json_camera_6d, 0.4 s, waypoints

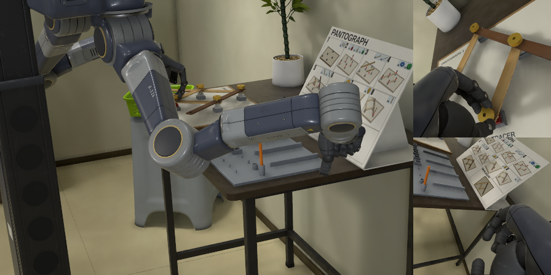R 232 52 1322, -2 80 59, 32 -56 77, 16, tips 18 25 107, 17 68 108, 6 43 74, -10 40 66, -22 39 60. L -99 -133 2125, 5 94 33, -84 22 -49, 13, tips 16 -32 124, 23 -59 126, 6 -60 124, -10 -43 55, -22 -42 51. Base. Camera 629, -6 -94 -33
{"right": {"position": [0.232, 0.052, 1.322], "rotation": [-0.948, -0.205, 0.244, 0.318, -0.558, 0.767], "gripper": 0.016, "thumb": [0.018, 0.025, 0.107], "index": [0.017, 0.068, 0.108], "middle": [0.006, 0.043, 0.074], "ring": [-0.010, 0.040, 0.066], "little": [-0.022, 0.039, 0.060]}, "left": {"position": [-0.099, -0.133, 2.125], "rotation": [0.533, 0.253, -0.807, -0.845, 0.217, -0.489], "gripper": 0.013, "thumb": [0.016, -0.032, 0.124], "index": [0.023, -0.059, 0.126], "middle": [0.006, -0.060, 0.124], "ring": [-0.010, -0.043, 0.055], "little": [-0.022, -0.042, 0.051]}, "base": [0.000, 0.000, 0.000]}

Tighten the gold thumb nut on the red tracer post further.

{"right": {"position": [0.232, 0.051, 1.323], "rotation": [-0.948, -0.203, 0.246, 0.318, -0.555, 0.768], "gripper": 0.016, "thumb": [0.018, 0.024, 0.107], "index": [0.017, 0.068, 0.108], "middle": [0.006, 0.043, 0.074], "ring": [-0.010, 0.040, 0.065], "little": [-0.022, 0.040, 0.059]}, "left": {"position": [-0.099, -0.133, 2.126], "rotation": [0.126, 0.320, -0.939, -0.990, 0.095, -0.101], "gripper": 0.000, "thumb": [0.017, -0.060, 0.112], "index": [0.020, -0.043, 0.119], "middle": [0.005, -0.049, 0.119], "ring": [-0.010, -0.043, 0.056], "little": [-0.021, -0.041, 0.052]}, "base": [0.000, -0.001, 0.000]}
